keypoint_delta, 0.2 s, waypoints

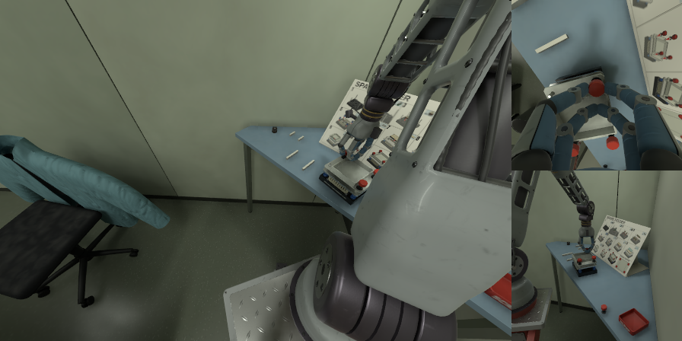R 350 417 478, 0 100 0, 94 0 34, 18, tips 19 -17 146, 18 17 146, -18 6 146, -18 -4 146. Base. Camera 527, 0 73 69, 100 0 0

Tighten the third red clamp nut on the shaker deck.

R495499498513500514487500490t500523488i500469483m500471481r500531479 B500500500
